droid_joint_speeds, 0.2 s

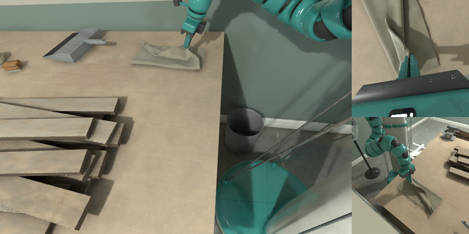R joints -40 10 34 28 70 -37 28, 599 55 891, 29 14 -95, 51 -86 3, 4. Torso joints 668. Camera 15 465 1318, 55 -29 -79, -56 -82 -9

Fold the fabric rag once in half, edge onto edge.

[0.41, -0.03, 0.02, 0.03, 0.25, 0.04, -0.78, 0.97, 0.000]
